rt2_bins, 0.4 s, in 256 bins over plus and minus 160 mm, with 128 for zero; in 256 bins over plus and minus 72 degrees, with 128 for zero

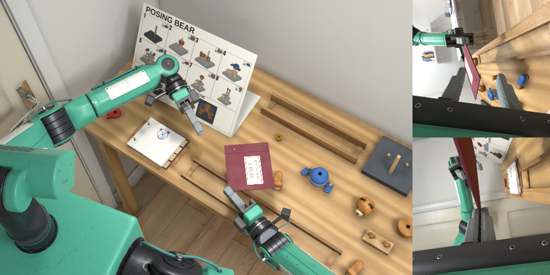R 455 -218 149, 52 86 -1, -1 0 -100, 2. L 601 -69 171, -58 -74 -36, 37 15 -91, 50. Base. Camera -145 -461 1522, 46 23 -86, 38 -92 -4

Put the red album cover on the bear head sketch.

0 128 128 128 128 128 128 254 126 109 122 118 147 146 140 128 128 128
